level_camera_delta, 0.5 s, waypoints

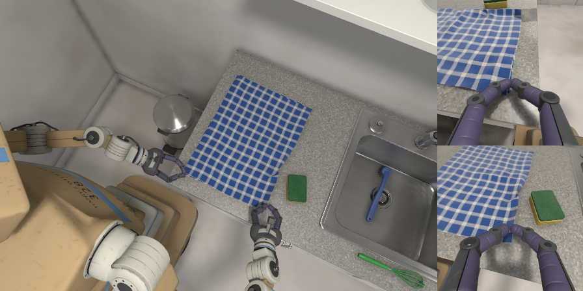R 171 962 82, 20 63 75, 97 -1 -25, 0, tips 0 -9 146, 0 8 147. L -116 1013 208, 80 56 -22, -26 0 -96, 0, tips 0 7 146, 0 -4 147. Camera 1956, 1 96 29, 100 -1 0

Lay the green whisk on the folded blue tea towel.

R538460474502537499513t500494500i500506500 L471458526499496496512t500509500i500488500
